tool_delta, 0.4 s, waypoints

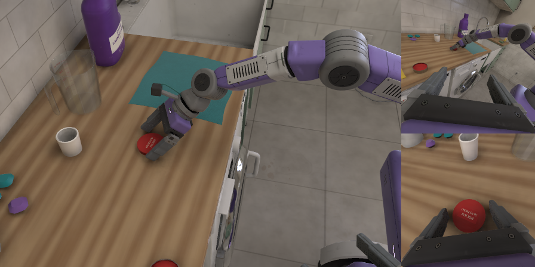R -133 746 693, -69 71 -16, -22 0 98, 94. L 206 564 276, -40 28 87, 90 -9 44, 94. Camera 765, 0 72 69, 100 0 0

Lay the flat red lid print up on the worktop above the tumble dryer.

R510499391500500500501 L500500500
